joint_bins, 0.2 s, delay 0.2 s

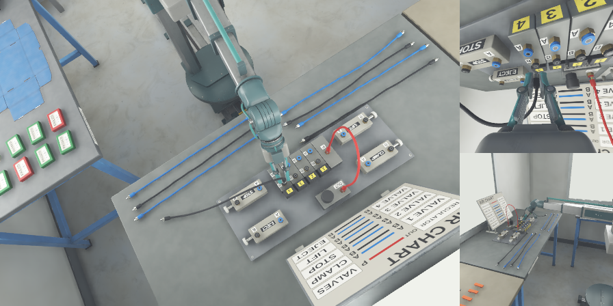R joints 7 91 155 155 -5 -56 9, 941 -133 94, 55 -15 -82, 26 97 0, 12. Torso joints 630. Base. Camera 1158 -243 1066, -36 1 -93, 51 84 -19

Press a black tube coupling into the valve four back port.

128 126 128 128 128 130 128 18 128 128 128 128
